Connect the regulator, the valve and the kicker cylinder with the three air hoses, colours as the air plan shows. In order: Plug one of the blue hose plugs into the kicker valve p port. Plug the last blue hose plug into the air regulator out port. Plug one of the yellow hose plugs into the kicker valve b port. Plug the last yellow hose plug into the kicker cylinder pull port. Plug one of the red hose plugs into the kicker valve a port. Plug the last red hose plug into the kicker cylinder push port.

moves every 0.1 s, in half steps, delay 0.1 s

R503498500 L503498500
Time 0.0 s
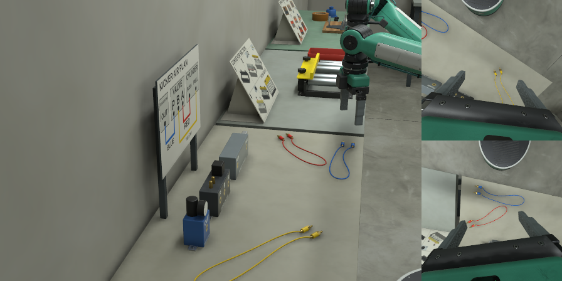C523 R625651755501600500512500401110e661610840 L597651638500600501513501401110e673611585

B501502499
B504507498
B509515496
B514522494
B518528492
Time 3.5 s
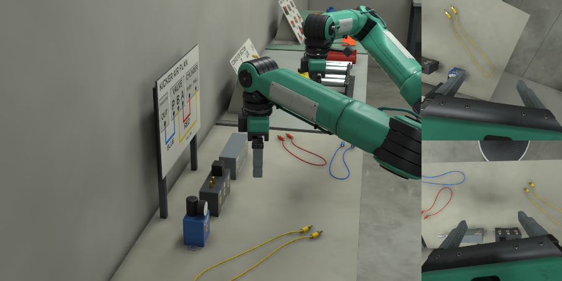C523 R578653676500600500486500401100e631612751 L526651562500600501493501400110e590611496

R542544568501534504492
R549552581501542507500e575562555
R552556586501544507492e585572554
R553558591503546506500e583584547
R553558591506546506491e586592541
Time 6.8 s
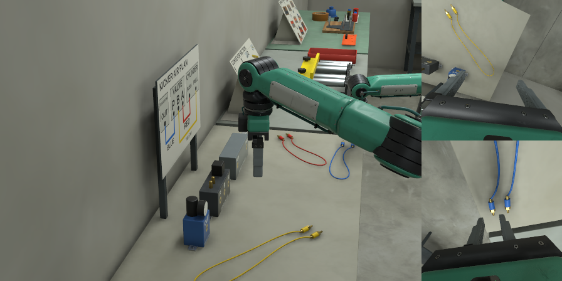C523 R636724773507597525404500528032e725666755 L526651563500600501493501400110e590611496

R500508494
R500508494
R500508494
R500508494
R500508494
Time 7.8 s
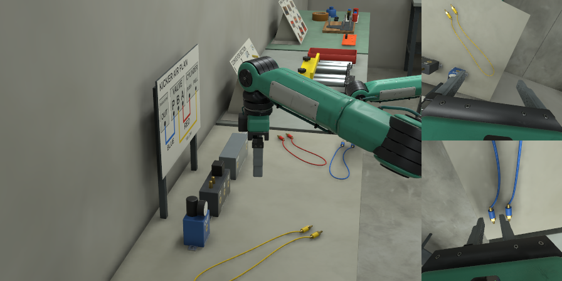C523 R635730771508597525404500529032e723665757 L526651563500600501493501400110e590611496

R500508497
R501508496e496508501
R501508496
R500508497
R501508499
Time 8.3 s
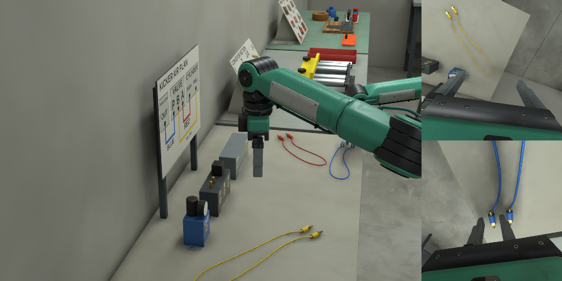C523 R635732771508597525404500529032e723666757 L526651563500600501493501400110e590611496

R501508499
R501508499
R501508499
R501510499
R501510499
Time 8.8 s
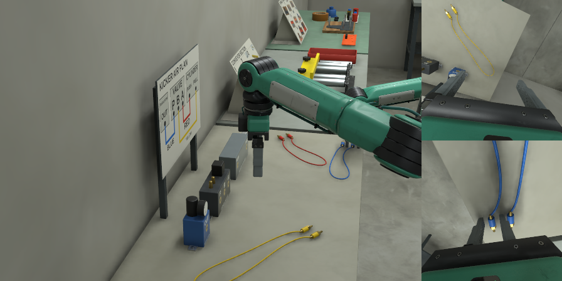C523 R635735771508597525404500529032e722666757 L526651563500600501493501400110e590611496

R501498499
hold
hold
hold
hold
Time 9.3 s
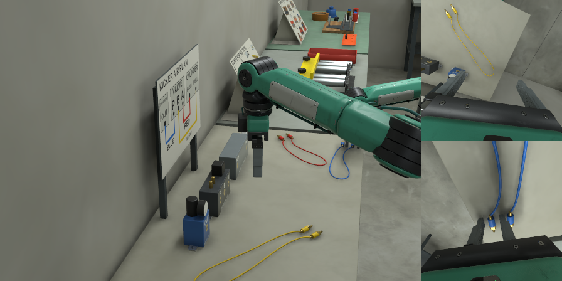C523 R635735771508597525404500529032e722666757 L526651563500600501493501400110e590611496

hold
R503498497500502500468
hold
hold
hold
R500494500
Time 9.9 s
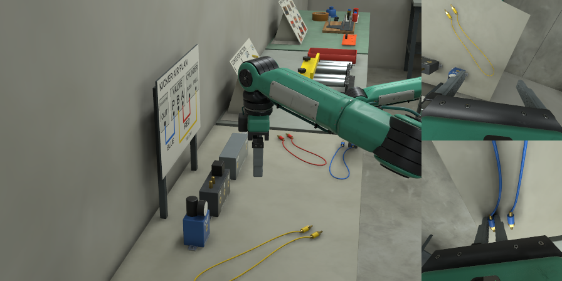C523 R635735771508597524404500530012e722665757 L526651563500600501493501400110e590611496

R501484499
R503474497
R503460497
R501454499e501506499
R501460499
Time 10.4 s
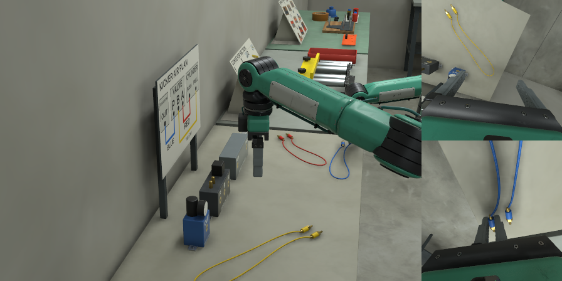C523 R635727771508597525404500530012e723666757 L526651563500600501493501400110e590611496

R501472499
R503486497
hold
hold
hold
